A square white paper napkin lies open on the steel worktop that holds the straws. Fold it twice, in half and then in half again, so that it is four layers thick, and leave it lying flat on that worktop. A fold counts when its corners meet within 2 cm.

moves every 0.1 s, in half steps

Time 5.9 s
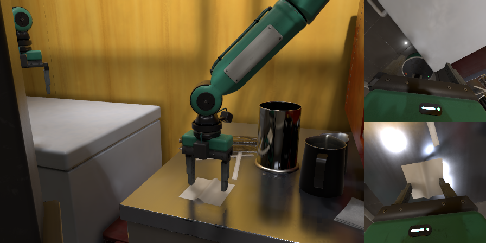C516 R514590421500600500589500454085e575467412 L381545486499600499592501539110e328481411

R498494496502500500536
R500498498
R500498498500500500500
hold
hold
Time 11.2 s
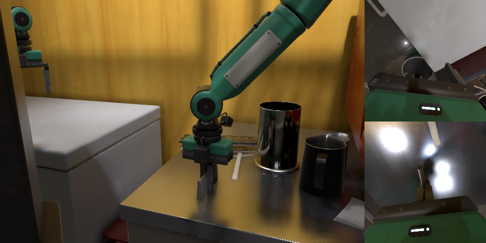C516 R514593421500600500589500455002e575469411 L381545486499600499592501538110e328481411

R500502498502500500540
R496502500500500500539
hold
R496502500500500500500
hold
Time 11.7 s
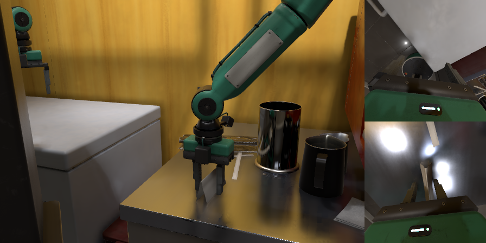C516 R514593421500600500589500455044e575469411 L381545486499600499592501539110e328481411

R487500483
R470496452
R469494440
R483496463
Re498502504
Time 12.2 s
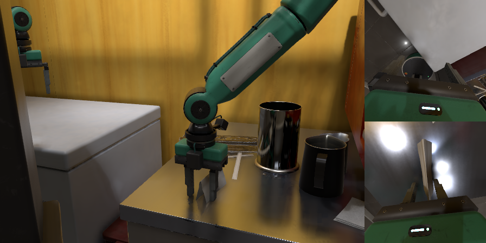C516 R509593413500600500589500455046e574472408 L381545486499600499592501539110e328481411

hold
hold
R500498498
R500498496500500500474
hold
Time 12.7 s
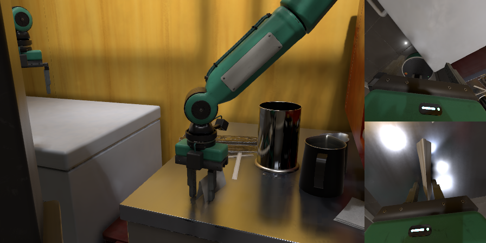C516 R510593413500600500589500455024e574471409 L381545486499600499592501538110e328481411

hold
hold
hold
hold
R498498498502500500490
R498498498500500500490
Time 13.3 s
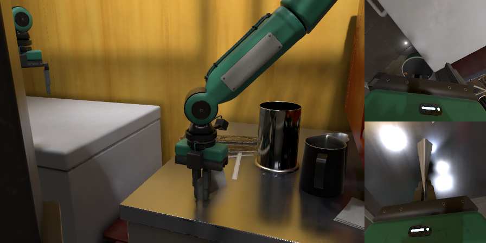C516 R510593413500600500589500455009e574471409 L381545486499600499592501538110e328481411

R500498498500500500495
R500498498500500500495
hold
hold
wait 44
R500498498500500500540
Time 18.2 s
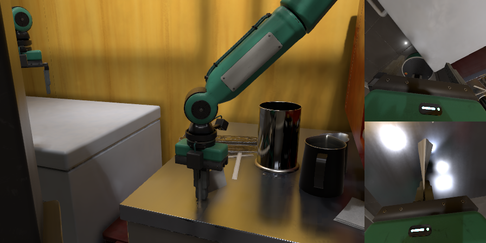C516 R510593413500600500589500455003e574471409 L381545486499600499592501538110e328481411

R500498498500500500540
R500498498502500500533
hold
hold
hold
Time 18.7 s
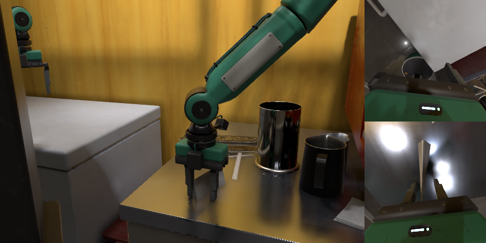C516 R510593413500600500589501455046e574471409 L381545486499600499592501538110e328481411

R507498515
R524498548
R536498573
R538498579
R531496560
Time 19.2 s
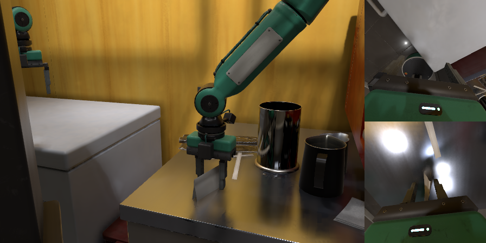C516 R517593428500600500589500455046e575467413 L381545487499600499592501538110e328481411

R514496527
hold
hold
R500498496500500500474
hold
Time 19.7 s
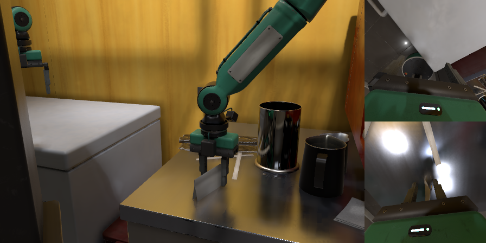C516 R518593430500600500589500455031e575466414 L381545486499600499592501539110e327481411

hold
hold
R498498498500500500490
R498498498500500500490
R500498498500500500495
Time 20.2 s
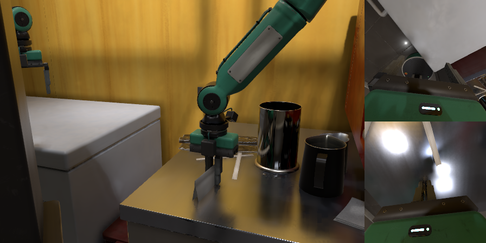C516 R518593430500600500589500455002e575466415 L381545486499600499592501538110e328481411

R500498498500500500495
hold
hold
hold
hold
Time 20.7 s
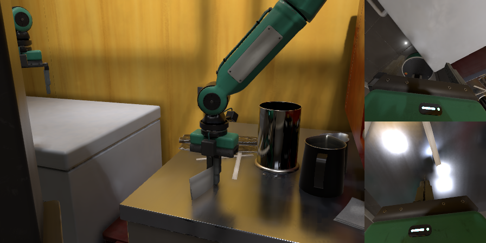C516 R518593430500600500589500455002e575466415 L381545486499600499592501538110e328481411

hold
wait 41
R498498496502500500540
R498498496502500500540
R500498498500500500535
hold
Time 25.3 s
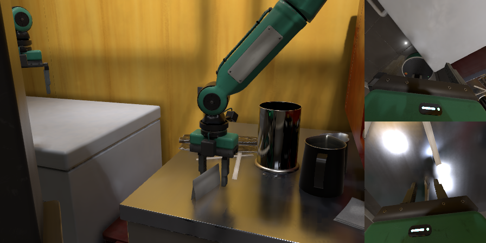C516 R518593430499600500589500455045e575466414 L381545486499600499592501538110e328481411

R500496496
R493482487
R488468479
R480466473
R472472472500500498500
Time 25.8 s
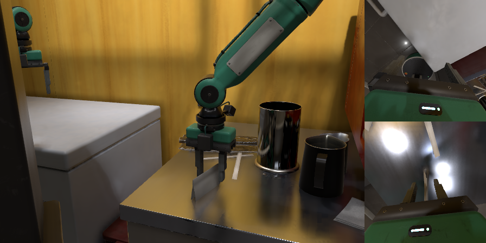C516 R515587426500600500589500455045e576463415 L381545486499600499592501538110e328481411

R462482481
R455490489
R454492504
R461494511500496500500
R477496508500472500500
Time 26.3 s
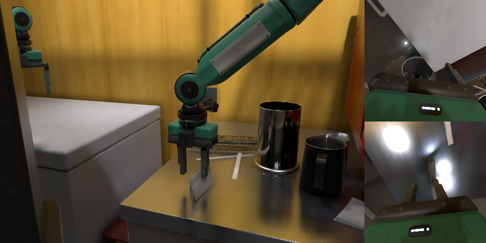C516 R505585426500600500591500458045e574468414 L381545486499600499592501538110e328481411

R490498501500446500500
R500498498500424500500
R500498498500410500500
R500498498500404500500
R500498496498404500500e494492521
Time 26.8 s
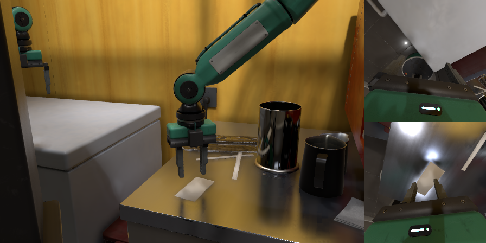C516 R505585426500600500594500533045e573468417 L381545486499600499592501538110e328481411

R500498498498404500500
R500498498500406500500
R500498498500416498500
R500498498500432498500
R498498498500460500500
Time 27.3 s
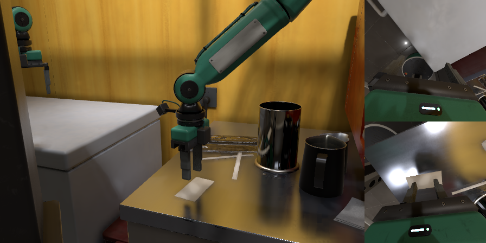C516 R505585426500600500547500588045e572466421 L381545486499600499592501538110e328481411

hold
hold
hold
R498518494500506500500
R495536492500510500500
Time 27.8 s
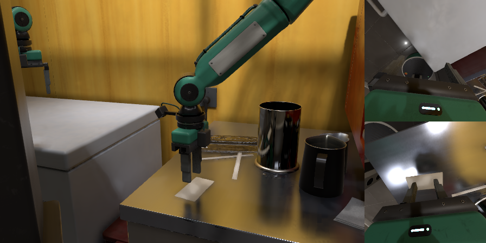C516 R504588426500600499548501588045e571467421 L381545486499600499592501538110e328481411

R496536494
R498524498
R500518498
R500514498
hold
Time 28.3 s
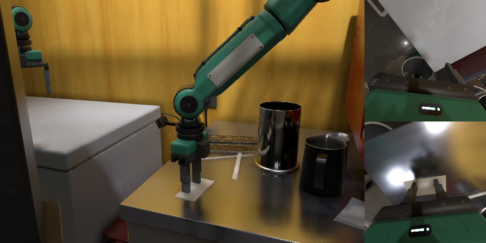C516 R504593425500600500549501587045e570473420 L381545486499600499592501538110e328481411

hold
hold
hold
R500504498502500500496
hold
R500504498500500500496
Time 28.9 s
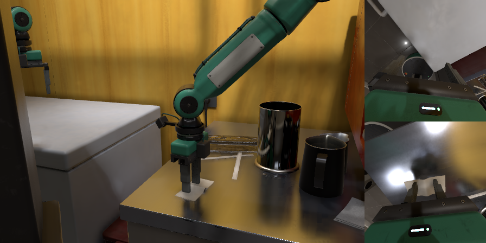C516 R504593425500600500549500587039e570473420 L381545486499600499592501538110e328481411

hold
R502504498500500498496
hold
hold
R500504498502500500500
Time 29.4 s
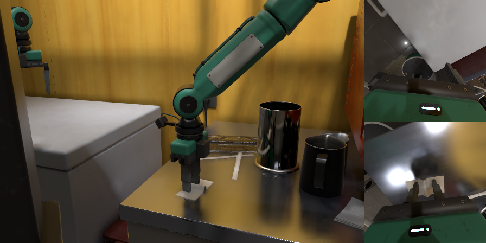C516 R504593426500600500549500587035e569473420 L381545486499600499592501538110e328481411

hold
hold
R502498498
R502490498500500500540
R500484498500500500540
R498480496500500500540
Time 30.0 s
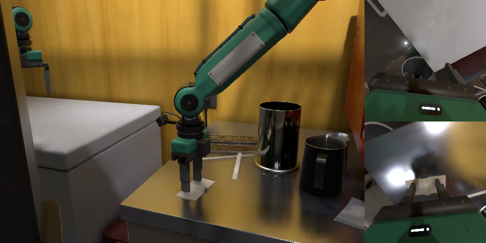C516 R504592426500600500549500587063e570471420 L381545487499600499592501538110e328481411

R498486496500500500540
R498494496500500500530
R500498498
hold
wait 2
R502506498502504500500
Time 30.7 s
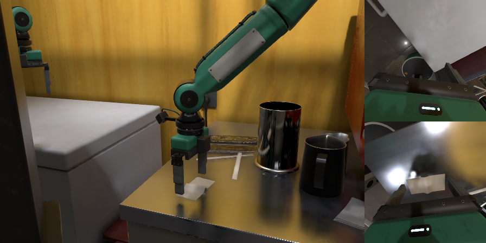C516 R504590425500600500549501587110e571470420 L381545486499600499592501538110e328481411

R504514500
R504516500500504500500
R502512498
R500506498
hold
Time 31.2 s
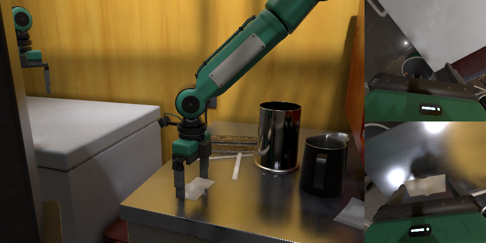C516 R505593426499600500551501586110e570472420 L381545486499600499592501538110e328481411

R500502498502500498492
hold
R500502498
hold
R500500498502500500492
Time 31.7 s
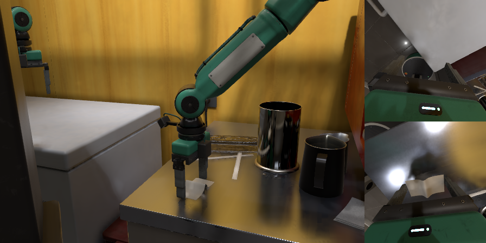C516 R505593425500600499551501586094e570472420 L381545486499600499592501538110e328481411

R500498498
R500496500502500500492
R500494498
R500494498500500498492
hold
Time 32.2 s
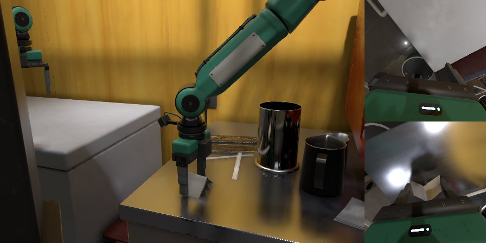C516 R505592426500600500551500586078e570472420 L381545486499600499592501538110e328481411

R498498498500500500492
hold
R500498498502500500492
hold
hold
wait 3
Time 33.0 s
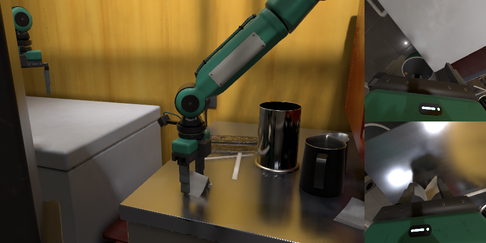C516 R505592426500600500551500586062e570472420 L381545486499600499592501538110e328481411

R500500498500500500490
R500500498500500500490
R500500496500500500490
R498500496500500500490
R498498498500500500490e497500508
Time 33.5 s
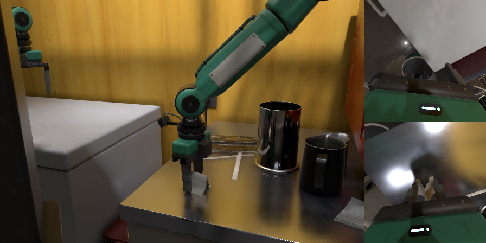C516 R505593426500600500551500586036e570472420 L381545486499600499592501538110e328481411

R500498498500500500490
R500498498500500500490
R500498498500500500490
R498498498500500500490
R498498498500500500497
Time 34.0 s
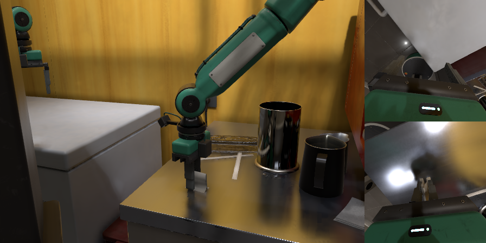C516 R505593426500600500551500586016e570472421 L381545486499600499592501538110e328481411

R498498498500500500504
R500498498500500500491
R500498498500500500490
R500498496500500500495
R500498496502500500495
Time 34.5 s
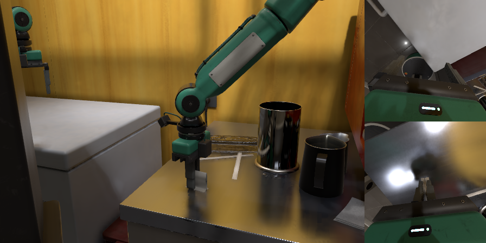C516 R505593426500600500551500586003e570472421 L381545486499600499592501539110e328481411

hold
hold
hold
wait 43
R498498498500500500540
R498498498500500500540
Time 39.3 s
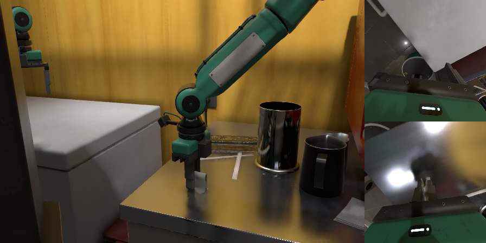C516 R505593426500600500551500586024e570472420 L381545486499600499592501538110e328481411

R500498498500500500532
hold
R504498496
R519498484
R536498475
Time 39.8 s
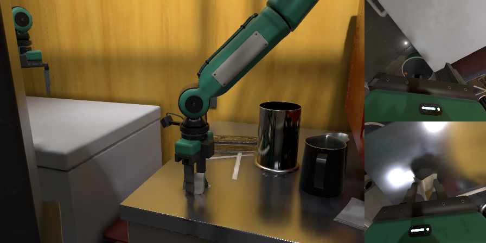C516 R508593424500600500551500586046e571470420 L381545486499600499592501538110e328481411

R529498482
R511498491
hold
hold
R498498498500500500490
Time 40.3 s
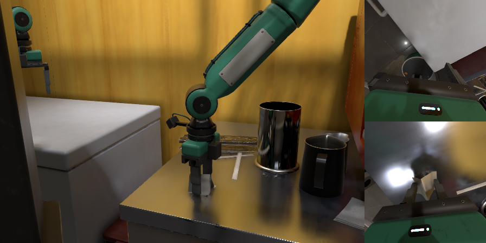C516 R510593422500600500551500586046e572468419 L381545486499600499592501538110e328481411

R498498498500500500490
R500498498500500500490
R500498498500500500490
R500498498500500498490
R500498498500500498490
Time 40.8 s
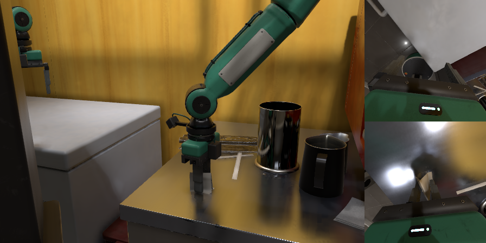C516 R510593422500600500551500586016e572468419 L381545486499600499592501538110e328481411

hold
R498498498500500500504
hold
hold
R500498498502500500490
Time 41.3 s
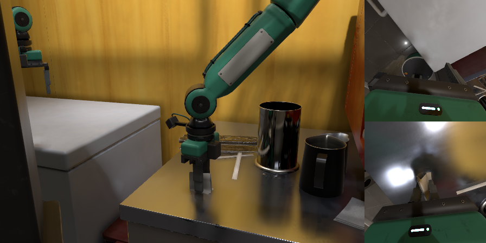C516 R510593422500600500551500586020e572468420 L381545486499600499592501538110e328481411

R500498498502500500490
R500498496500500500494
R500498496500500500495
hold
hold
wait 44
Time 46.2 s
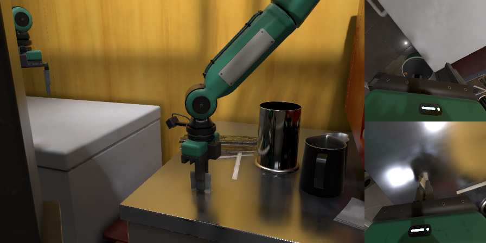C516 R510593422500600500551500586003e572468419 L381545486499600499592501538110e328481411

R498498498500500500540
R498498498500500500540
R500498498500500500537
hold
R500496498
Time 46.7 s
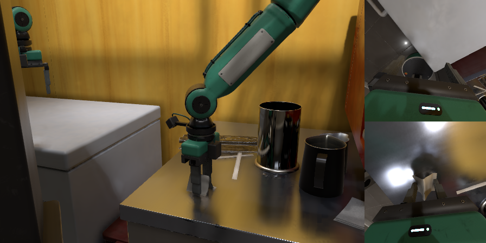C516 R510592422500600500551500586044e572468419 L381545486499600499592501538110e328481411

R498482498
R498466500
R494460504
R491464513
R494474527
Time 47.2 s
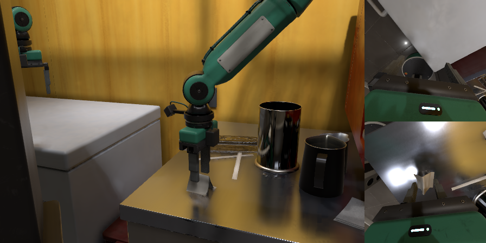C516 R509585425500600500551500586044e573463421 L381545486499600499592501538110e328481411

R503486538
R511494539
R517496537
R521494532
R516492529
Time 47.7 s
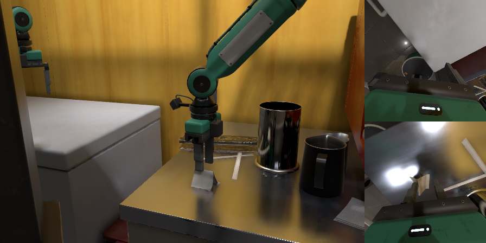C516 R513583435500600500551500586044e574459422 L381545486499600499592501538110e328481411

R509494517
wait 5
R500498496
hold
R500498496
hold
hold
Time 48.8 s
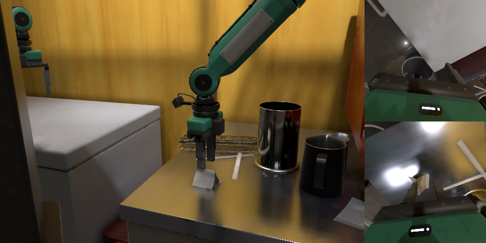C516 R514583436500600500551500586044e574458423 L381545486499600499592501539110e328481411

R495492490500500500540
R491486483500502500540
R486494479500510500536
R482508479500518500500
R487526485502514500500
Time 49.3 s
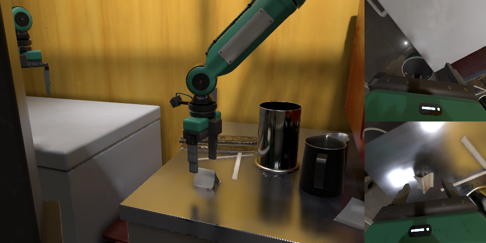C516 R512583433500600500557500582086e574460422 L381545486499600499592501538110e328481411

R493540492
R500542498
R500536498
R500526498
R500516498500500500500
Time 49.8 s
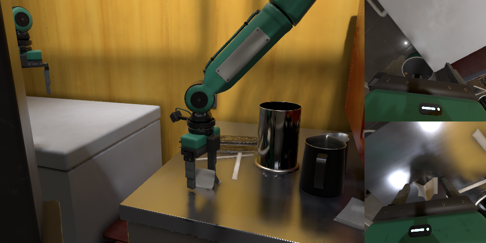C516 R511593432500600500559500581086e571468421 L381545486499600499592501538110e328481411

R498506498
hold
hold
R500500498500500500460
R500500498500500500460
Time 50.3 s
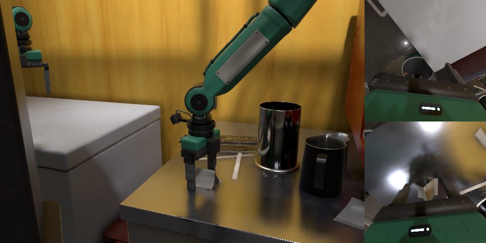C516 R511593432500600500559500581085e571469421 L381545486499600499592501538110e328481411

R500500498500500500460
R500500498502500500460
R500502498502502500490
R500500500500500500490
R498498498500500500490
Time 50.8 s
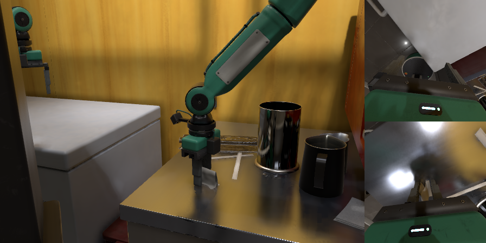C516 R511593432499600499559501581018e571468421 L381545486499600499592501538110e328481411

R500500498500500500491
R500498496500500500492
R500498496502500500495
hold
R498498498500500500500
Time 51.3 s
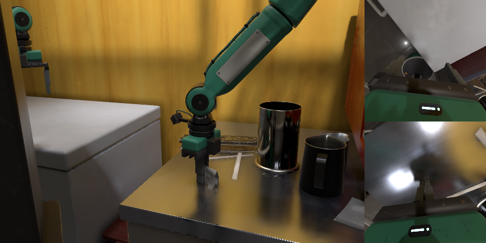C516 R511594432499600500559501581003e571468421 L381545486499600499592501538110e328481411

hold
R500498498500500500540
R500498498500500500540
R500498498500500500540
R498498498500500500538
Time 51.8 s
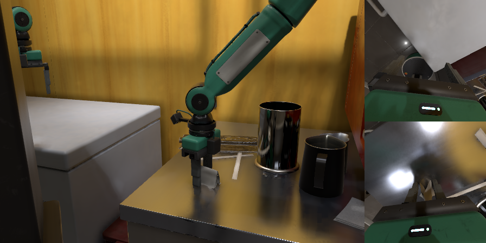C516 R511593432499600499559501581047e571468421 L381545486499600499592501538110e328481411

hold
hold
R509498489
R532498473
R540498469
